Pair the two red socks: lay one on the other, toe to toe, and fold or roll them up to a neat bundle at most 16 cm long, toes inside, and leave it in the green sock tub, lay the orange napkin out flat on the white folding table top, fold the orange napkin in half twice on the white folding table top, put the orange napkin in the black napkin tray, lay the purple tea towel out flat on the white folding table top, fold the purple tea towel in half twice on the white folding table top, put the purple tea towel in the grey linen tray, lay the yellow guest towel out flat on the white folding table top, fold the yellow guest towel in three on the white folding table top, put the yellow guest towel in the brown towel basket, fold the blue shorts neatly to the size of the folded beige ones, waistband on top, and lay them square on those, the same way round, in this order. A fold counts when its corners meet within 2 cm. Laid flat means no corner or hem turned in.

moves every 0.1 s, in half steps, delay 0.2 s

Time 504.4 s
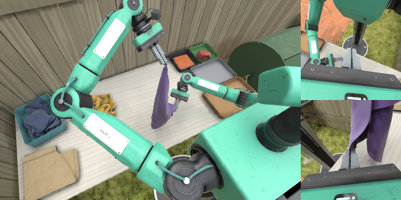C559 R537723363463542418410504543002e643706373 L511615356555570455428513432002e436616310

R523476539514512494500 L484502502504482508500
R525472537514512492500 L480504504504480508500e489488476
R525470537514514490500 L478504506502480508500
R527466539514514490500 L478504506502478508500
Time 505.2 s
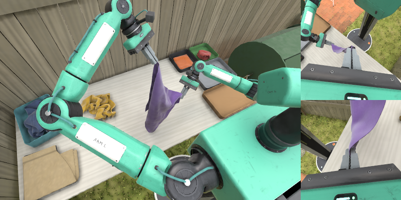C559 R547713381454563437420501559002e657696381 L502617359556578474448509415002e431613299

R525470541512514490500 L478504506502480508500
R527468539512514490500 L478504506502478508500
R527468541514514488500 L476504505502478508500
R525468539514512488500 L476506505502480508500e492492480
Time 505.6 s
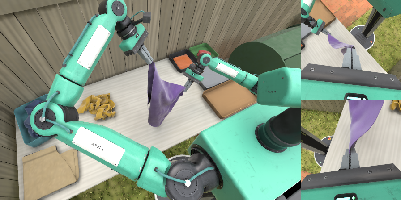C559 R553706390454572449426501568002e662690385 L498619361555582484462508408002e429613295

R521466538514512486500 L474518509500480508500
R519462540514512484500 L470528515498476506500
R517462540512512482500 L470536517496476506500
R517462542512512482500 L468536517496476506500
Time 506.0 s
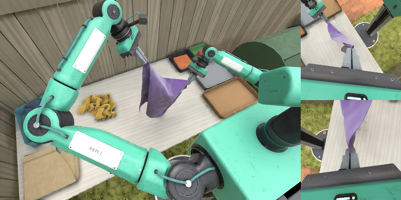C559 R558699399457582461433500574002e665683388 L492622363552585493476506403002e427612290

R517462542514510482500 L468536517498478506500
R517460542514510484500 L468536517498478504500
R515458542512512484500 L468536517498476506500
R515460544512512482500 L468534517496476506500e496504490
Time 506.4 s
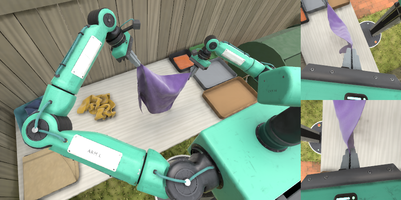C559 R561692408465590473439501579002e663675394 L485630367550587499493503400002e426614287

R517462544514510482500 L468534517496476506500
R517464540514510482500e487452526 L468536517498478506500
R509470534510508486500e489448524 L474540519500482504500
R503478528506506488500e486458520 L480544520500484502500
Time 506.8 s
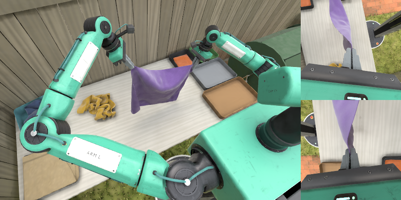C559 R564684418475596484446500584002e660668399 L477638372546589505510500401002e425616284

R497484524506504490500e484462518 L484546522500486502500
R497484524506504490500e484460518 L482550522500486502500
R498482522506504490500e482464516 L484548522500486502500
R500482522506504490500e482464514 L484548520500486502500
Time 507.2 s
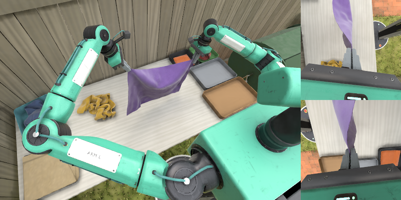C559 R565679425484598490450500586002e658658403 L473648377543590509522500402002e424619284

R500482522506504490500e482460514 L486548518500486502500
R497482524506504490500e478464512 L486550520500484502500
R495482524506504490500e476464511 L484548522500484502500
R495482524506504490500e478460512 L484546522500486502500
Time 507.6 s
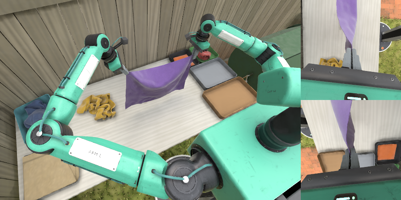C559 R564676430491599495452500588002e655649406 L469659381541590513532500405002e424623284

R498484522506504490500e478466510 L482548522500486502500
R498484520506504490500e478468508 L484544520500486502500
R498488512e484478506 L492528510
R500494502
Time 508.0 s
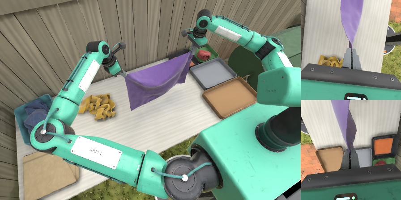C559 R563673435498600499455500589002e651641408 L465669387539591517542499409002e424627286

hold
L502494498
hold
hold
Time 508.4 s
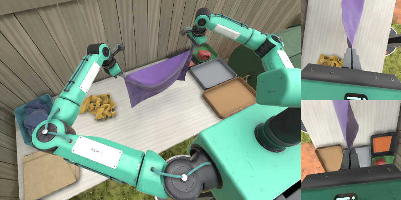C559 R563672436500600500455500589002e649638409 L464672387538591518544500410002e424628286

hold
hold
hold
hold
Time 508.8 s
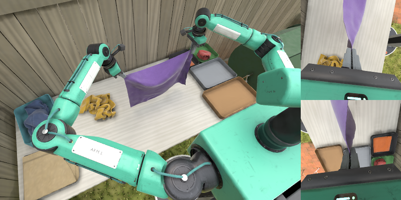C559 R563672436500600500455500589002e650638409 L464672388538591518544500410002e424628286

hold
hold
hold
hold
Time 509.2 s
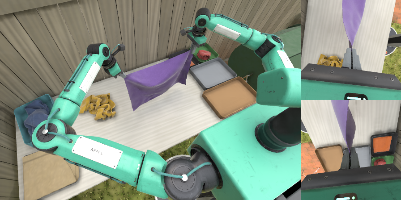C559 R563672436500600500455500589002e649638409 L464672387538591518544500410002e424628286

hold
hold
hold
hold
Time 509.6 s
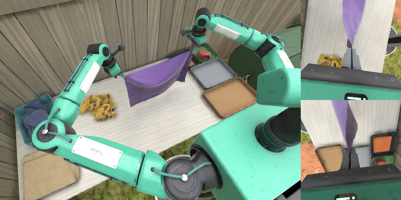C559 R563672436500600500455500589002e649638409 L464672387538591518544500410002e424628286

hold
hold
hold
hold
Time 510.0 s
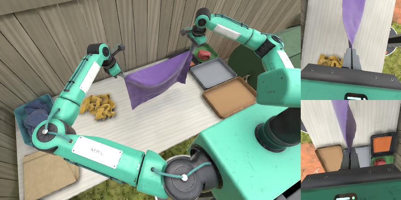C559 R563672436500600500455500589002e649638409 L464672387538591518544500410002e424628286

hold
hold
hold
hold
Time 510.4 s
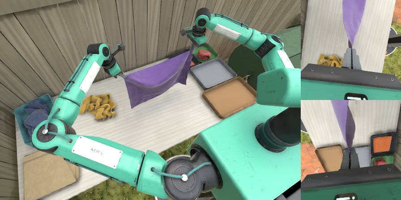C559 R563672436500600500455500589002e649638409 L464672387538591518544500410002e424628286

hold
hold
hold
hold
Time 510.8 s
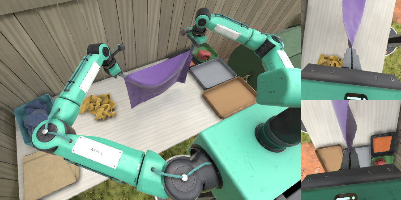C559 R563672436500600500455500589002e650638409 L464672387538591518544500410002e424628286

hold
hold
B493500500
B479499500
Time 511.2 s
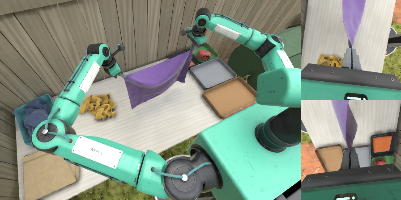C559 R563672436500600500455500589002e650638409 L464672387538591518544500410002e424628286

B466499500
B462499500
B469499499
B483499499
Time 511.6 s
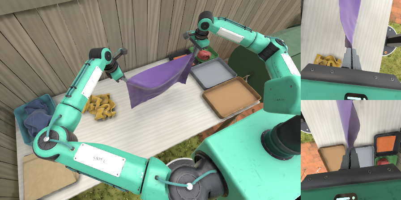C559 R567672428500600500455500589002e654638402 L469672379538591518544499410002e428628279

hold
hold
hold
hold
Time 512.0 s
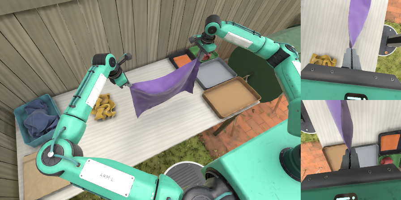C559 R571672422500600500455500590002e657639394 L472672373538591518544500410002e432628273

hold
hold
hold
hold
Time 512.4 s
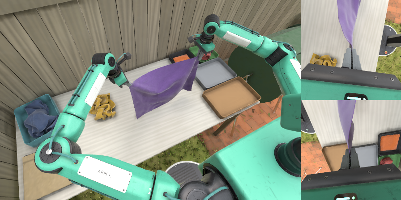C559 R571671422500600501455499589002e658638395 L472671373538591518544500410002e432628272

hold
hold
hold
hold
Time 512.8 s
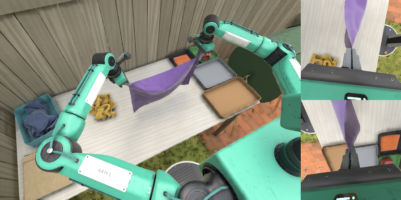C559 R570672423500600500455500589002e657639395 L472672374538591518544499410002e432628272

hold
R496502512502500500500 L492500510502500500500
R491504526506500498500 L482502520506500502500
R489502530508502498500 L477502524508498502500
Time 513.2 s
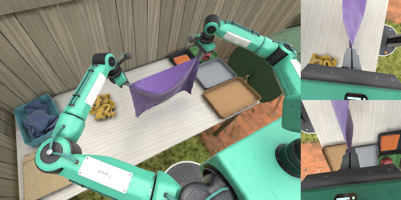C559 R571672422500600500455500589002e658638395 L472672373538591518544500410002e432628272

R491500528508502498500 L477502524508498502500
R491502526508500498500 L480500522508500500500
R491504528508500500500 L480498522506500500500
R489502530508500500500 L479500526506498502500
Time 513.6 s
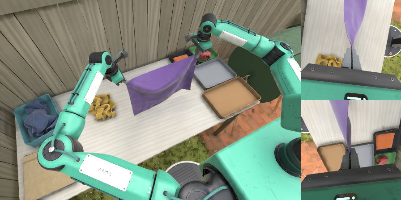C559 R568673429502600505456496590002e654638395 L467673379537590523544505410002e432629274

R489498532508502500500 L483500528506500502500
R489498532508502498500 L483500528506500500500
R491498532506500498500 L481500526506500500500e508500522
R489498530506500500500 L481500526506500500500
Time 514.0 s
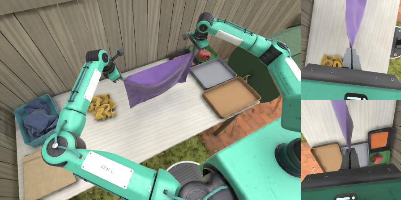C559 R566674436502599510456491590002e650637396 L463673385537589526544509410002e433631277

R489498530506500500500 L483498526506500500500
R489498530508500500500 L485500528506500500500
R489500528508500500500e476490501 L485502526506498502500
R492500522 L490502520
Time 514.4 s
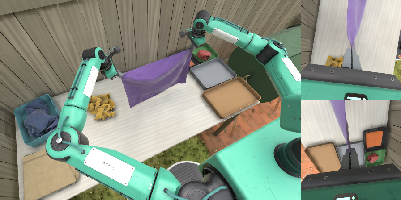C559 R563674443503599514456488589002e646637396 L458673391537588530544512411002e435631280

R494498516504500500500 L492500514504500502500
R496500510504500502500 L496500512504500502500
R496500510504500502500 L494498512504500502500
R496500510504500502500 L496498512504500502500
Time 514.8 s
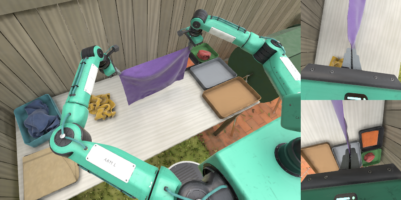C559 R561674448503598518456485589002e642635396 L456674396536588532543515411002e436631284

R494500510 L496498512
R498498506
L500498500502500500500
hold
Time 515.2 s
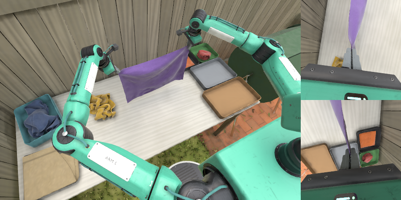C559 R559675450502598520456483588002e641635396 L454674399535587534543517412002e437632286

L502496498
R502498498
hold
L502496498
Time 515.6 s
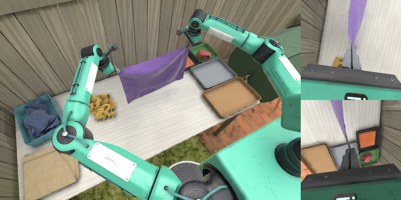C559 R560674450502598520456483588002e641635396 L454674399535587535543518412002e437632286

hold
hold
hold
hold
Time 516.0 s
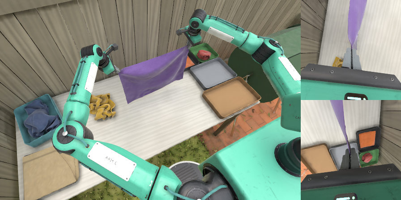C559 R559675451502598520456483588002e640635396 L454674399535587535543518412002e437632286

hold
hold
hold
hold
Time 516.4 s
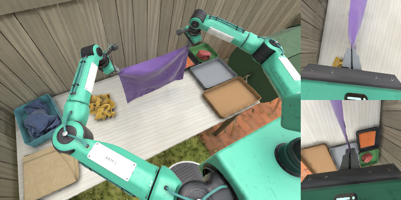C559 R559674451502598520456483588002e640635396 L454674399535587535543518412002e437632286

hold
hold
hold
hold
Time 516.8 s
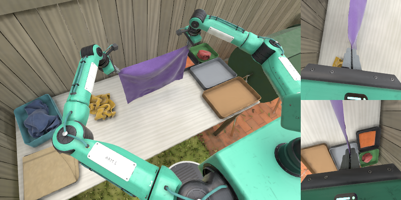C559 R559674451502598520456483588002e640635396 L454674399535587535543518412002e437632286

hold
hold
hold
hold
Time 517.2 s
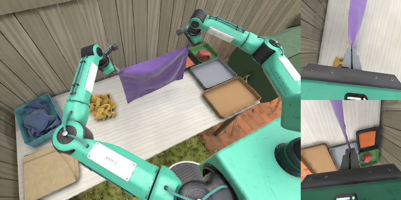C559 R559674451502598520456483588002e640635396 L454674399535587535543518412002e437632286

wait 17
R506516490502500502500 L504506488502500502500
R512532482504500502500 L506518478504500502500
R514538478506500502500 L509524472506500502500
R513534476506500504500 L513524474506500502500
R513534476508500504500 L511528476506500504500
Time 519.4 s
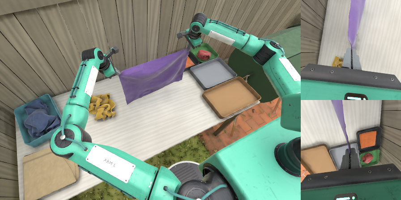C559 R561679449501598522456481588002e643638396 L455677396534587536543520412002e436633283

R513536474508500504500 L510530478508500504500
R512534478506500504500 L513528476508500502500e491510474
R513534476506500504500e522518494 L513528472508500502500
R517534470508500504500e530516493 L517528468508500504500
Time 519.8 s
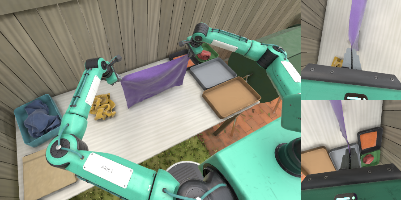C559 R563687444498596527457475587002e650643395 L457684391532586541543525413002e434636276

R521538460510500504500e536520491 L521536462510500506500
R523542456510500506500 L523540458510500506500
R521538458510500506500 L523538456510500504500
R521538458510500506500 L523538454510500504500
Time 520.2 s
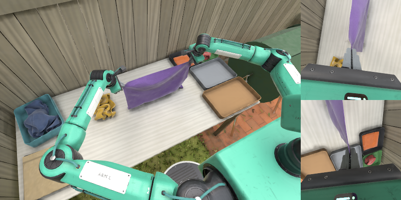C559 R566695437496594533458468585002e658647393 L460691385529584546542532415002e431638268

R521540458510500504500 L521540452510500504500
R523540460510500504500 L521538454512500504500
R521538460510500504500 L521538456512500504500
R523538460510500506500 L523538458510500506500
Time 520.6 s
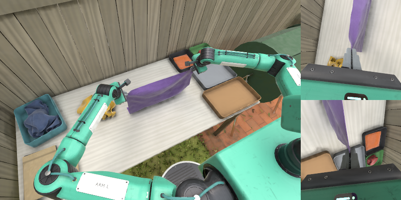C559 R571704429492591540459460582002e666652390 L465700375526581552541540418002e429641257

R523538460510500506500 L523540458510500506500
R523540460510500504500 L523540458510500504500
R521540460510500504500 L521538458510500504500
R519538458510500506500 L519540458510500506500
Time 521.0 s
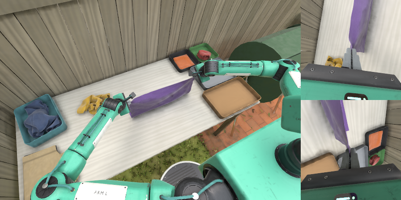C559 R575713420488588547461453579002e674657387 L469708366523578559539548421002e428644249

R519536458512500506500 L521540458510500506500
R521536458512500504500e520516484 L523540456512500504500
R521534460510500504500 L523538456512500504500
R521536460510500504500 L521538458510500506500
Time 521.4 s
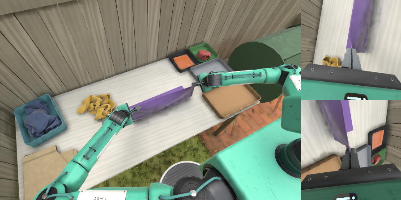C559 R579721412485583554463445575002e679662383 L473717358520574564537555425002e429648241

R521540462510500506500 L521538458510500506500
R519538464510500506500 L521536460510500504500
R519536462510500506500 L521538458510500504500
R521536460512500504500 L521538460512500506500
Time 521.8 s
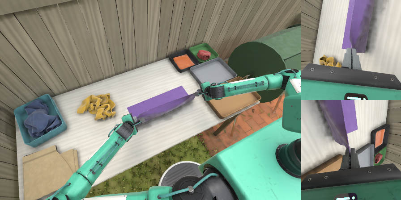C559 R583729404482578560465438571002e683666379 L478726349518570570535562429002e430653234

R521536462512500504500 L519538460512500506500
R521534462510500504500 L519536460510500506500
R523534460510500506500 L521536458510500504500
R523536460510500506500 L523536458512500504500
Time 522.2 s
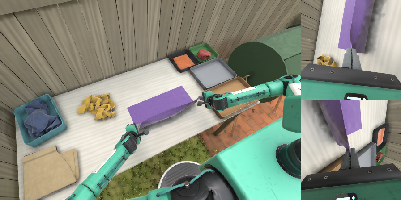C559 R587737396479573565468432566002e687671374 L482734341515565575532568434002e433659226

R521538460510500504500e506524482 L523536458512500506500
R519538460510500504500e502524484 L523536460510500506500
R519538460512500506500 L521536460510500506500
R519534462512500506500 L521536460510500506500
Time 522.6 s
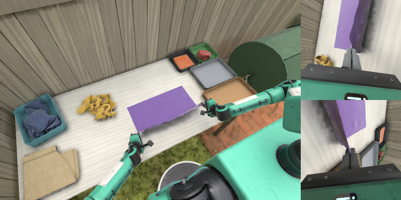C559 R591745388477567570470426560002e689677370 L486742332513559580530574440002e437667217

R519532460510500504500 L521536460512500504500
R519532460510500504500 L521536460512500504500
R519534460510500506500 L519536460510500506500e539534459
R517530466510500506500 L517532466510500506500e537532463
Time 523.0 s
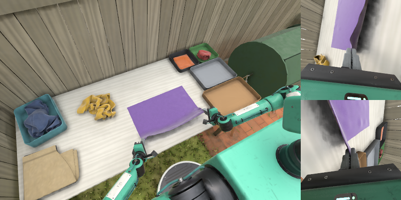C559 R595753379474560575473421554002e691682365 L490750324511553584527580446002e444674208

R515528470508500504500 L517532470510500504500e541532463
R513526474508500504500 L517530472510498504500
R513526472508500504500 L515528472508498504500
R513528470510500504500 L513528470508500504500
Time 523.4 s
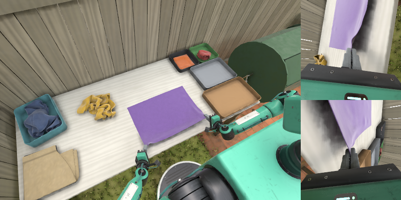C559 R598759373472554579476416549002e691688360 L494758317510548587524584451002e452681199

R513526472510500504500 L513526470510500506500
R510518478e492516492 L511524476
R508512482504500502500 L508518482506500502500
R506510486504500502500 L506514486504500502500
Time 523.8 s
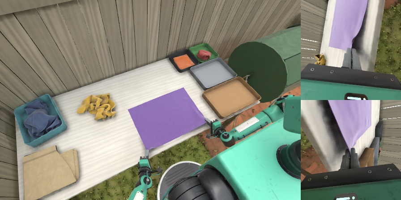C559 R601765367471548583479413543002e690692356 L497764311508543590521588457002e462687192

R508510486504500502500 L506512486504500502500
R506504490
hold
L502498500
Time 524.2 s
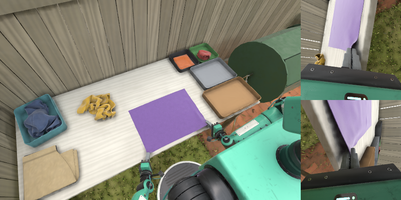C559 R602767364470546584480411541002e690695354 L498767308507540591520589459002e464689190

hold
hold
hold
L500498498
L500500498
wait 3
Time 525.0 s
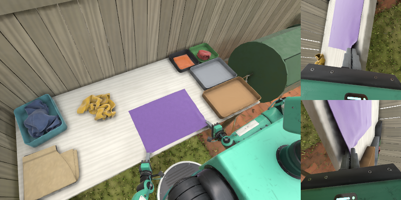C559 R602767364470546584480411541002e690695354 L498767308507540591520589459002e464689190

R502496500502500500514 L500496500502500500514
R500494502 L500492500
R500492502 L500490502
R500492500500500500504 L502494500498500500504
R502492496 L504492494
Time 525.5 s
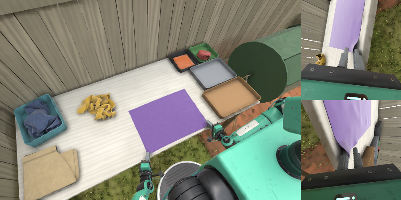C559 R602767364470545584480411540016e690695354 L497766308507539592520589460016e464689190

R506494488500502502504 L508494486502500502504
R513494474504500504500 L513496474506500504500
R519494464510500504506 L517496466510500506506
R521494460514500506500 L519494462512500506500
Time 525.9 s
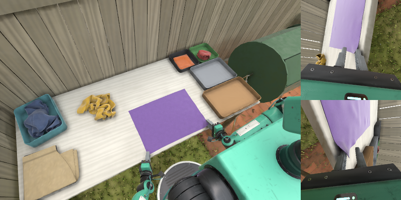C559 R603766364470545584480411541024e691694354 L498765307507540591520589460024e464688189

R521496456514500506510e500514480 L521498458512500504511
R523498454512500504500e498514482 L521498456512500504500
R523502456508500504500 L521500456510500504500
R515502472504500504500 L515498470
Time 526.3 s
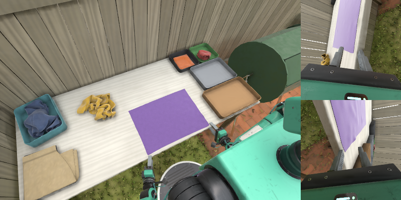C559 R607765356468537588484407533040e692697349 L502765300505533594516593467041e464686187

hold
hold
hold
hold
